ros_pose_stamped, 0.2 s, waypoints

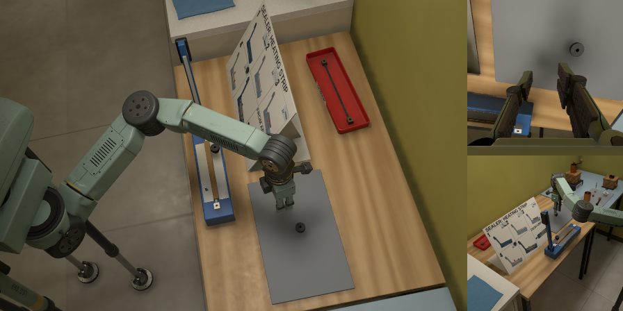R 745 221 108, -1 0 -100, 53 -85 0, 38. Base. Camera 883 -335 1351, -20 46 -86, 97 21 -12
pose: {position: {x: 0.7451, y: 0.2207, z: 0.1079}, orientation: {x: -0.961, y: -0.276, z: 0.005, w: 0.000}}
gripper: {position: 0.0382}
base: {forward: 0.0000, left: 0.0000, turn_left: 0.000}

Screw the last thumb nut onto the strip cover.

pose: {position: {x: 0.7733, y: 0.2018, z: 0.0969}, orientation: {x: -0.956, y: -0.292, z: 0.002, w: -0.003}}
